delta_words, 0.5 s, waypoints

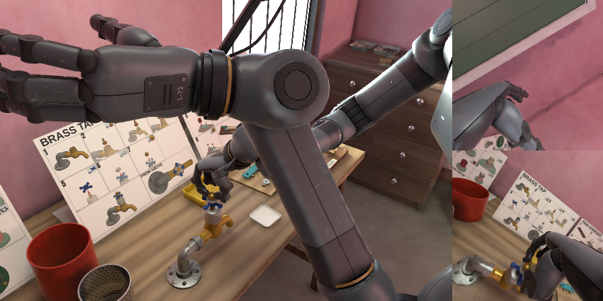R -30 549 641, -1 100 -2, -71 1 71, 5, tips 16 30 107, 25 59 110, 6 45 63, -14 43 56. L -157 96 332, -86 -17 49, 49 2 87, 96, tips 17 13 122, 29 -106 123, 6 -107 125, -18 -107 121. Base. Camera 721, 0 55 84, 100 0 0

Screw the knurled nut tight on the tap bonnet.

R left 1 near 1 tipaway 1 ccw 45 open 11t501493500i501509500m500500504r500498504 L right 0 tipaway 0 B500500500
